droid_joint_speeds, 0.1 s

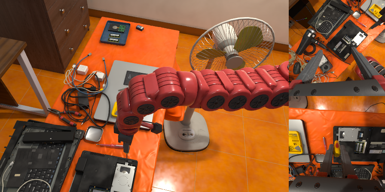R joints 44 27 -33 4 -9 -33 22, 665 -122 188, 1 0 -100, 4 100 0, 18. L joints 56 29 -32 12 12 -38 155, 711 160 399, 33 -29 -90, -65 -76 1, 80. Torso joints 725. Camera 595 193 902, 6 -60 -80, -98 -20 7

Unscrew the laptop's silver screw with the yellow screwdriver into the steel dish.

[-0.05, 0.02, 0.02, -0.01, 0.02, 0.00, 2.26, 0.99, -0.01, 0.00, 0.00, 0.00, 0.00, 0.00, 0.00, 0.00, -0.002]
